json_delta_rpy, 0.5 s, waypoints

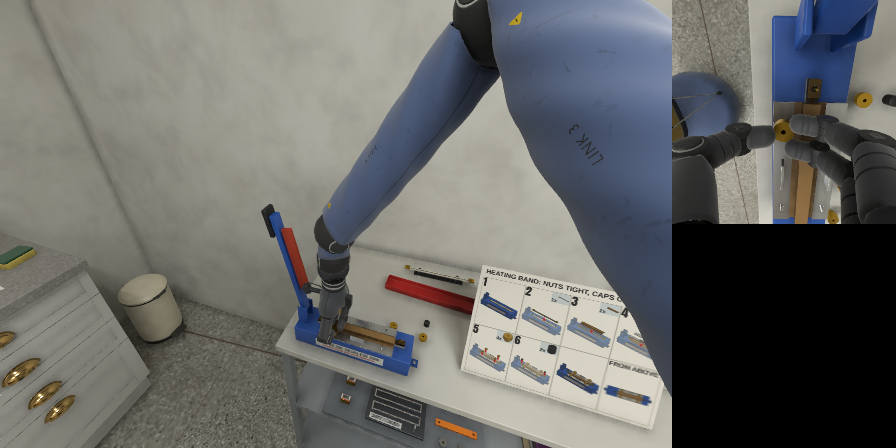R 652 103 84, 1 0 -100, 98 -22 0, 12, tips 0 -21 159, 15 15 161, -15 12 161. Camera 145 13 768, 83 14 -54, 16 -99 0

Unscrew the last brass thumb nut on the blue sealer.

{"arm": {"position": {"x": 0.9, "y": 0.9, "z": -0.1}, "rotation": {"roll": -0.3, "pitch": 0.0, "yaw": -7.1}, "grip": 0.09, "thumb": {"thumb_x": 0.0, "thumb_y": -1.6, "thumb_z": 0.0}, "index": {"index_x": 0.0, "index_y": 1.9, "index_z": 0.1}, "middle": {"middle_x": 0.0, "middle_y": 2.0, "middle_z": 0.0}}}
